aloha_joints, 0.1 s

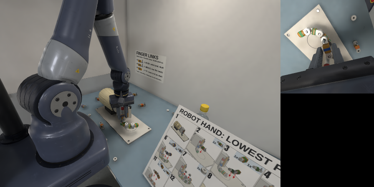R joints -17 36 123 0 20 124, 328 82 96, 0 0 -100, -95 31 0, 27. Torso joints 577. Base. Camera 37 -369 500, 60 66 -46, 75 -66 3
[-0.293, 0.628, 2.155, 0.003, 0.357, 2.172, 0.24, 0.577, 0.000, 0.000, 0.000]

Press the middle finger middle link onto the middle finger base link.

[-0.290, 0.572, 2.155, 0.003, 0.413, 2.169, 0.24, 0.577, 0.000, 0.000, 0.000]
